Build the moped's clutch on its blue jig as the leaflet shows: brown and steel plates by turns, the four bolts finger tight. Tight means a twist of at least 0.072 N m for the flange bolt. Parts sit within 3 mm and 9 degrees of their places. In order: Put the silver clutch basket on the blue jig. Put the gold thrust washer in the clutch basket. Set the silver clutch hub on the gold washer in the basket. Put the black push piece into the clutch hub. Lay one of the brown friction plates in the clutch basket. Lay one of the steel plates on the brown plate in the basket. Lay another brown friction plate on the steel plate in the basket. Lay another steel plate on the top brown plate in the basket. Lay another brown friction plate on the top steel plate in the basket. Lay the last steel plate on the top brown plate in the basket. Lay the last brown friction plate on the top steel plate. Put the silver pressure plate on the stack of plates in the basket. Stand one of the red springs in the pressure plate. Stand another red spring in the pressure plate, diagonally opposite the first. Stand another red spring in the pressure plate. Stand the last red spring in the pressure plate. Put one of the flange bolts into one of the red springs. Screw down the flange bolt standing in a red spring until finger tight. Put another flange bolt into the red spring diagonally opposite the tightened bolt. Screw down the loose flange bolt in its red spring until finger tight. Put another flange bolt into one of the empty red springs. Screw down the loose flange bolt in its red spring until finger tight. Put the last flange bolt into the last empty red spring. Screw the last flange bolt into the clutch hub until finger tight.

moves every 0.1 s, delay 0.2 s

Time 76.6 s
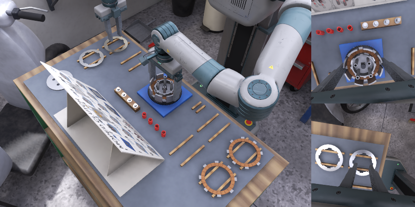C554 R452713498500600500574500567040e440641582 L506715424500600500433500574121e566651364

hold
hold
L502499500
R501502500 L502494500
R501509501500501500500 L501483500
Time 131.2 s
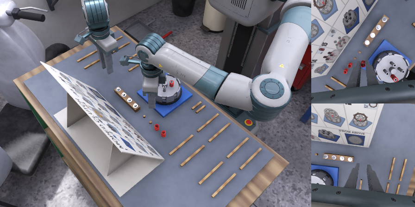C554 R451703439500600500434500576025e435641523 L496704406500600500505500600016e568642362

L512489544
L508502528
L505508515
L503510506
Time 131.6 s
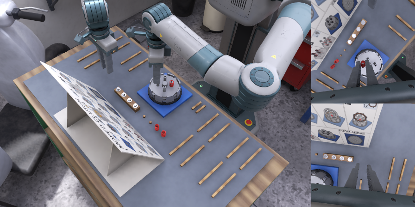C554 R451703440500600500434500576025e435641523 L500697423500600500505500600016e561640366

L501510502
L501507501
L501504500
hold
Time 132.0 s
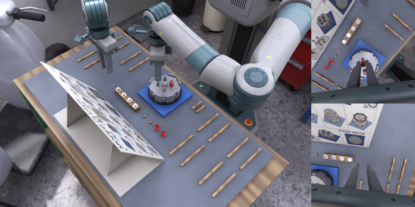C554 R451703439500600500434500576025e435641523 L501700425501600500505499600016e560642366

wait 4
L502500500
L502501501
L502503501
L501503501
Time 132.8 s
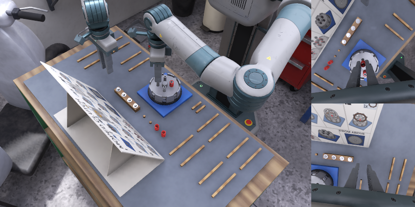C554 R451703439500600500434500576025e435641523 L501701425501600500505500600016e561643366

L501503501
L501502501
L501502501
L501502500
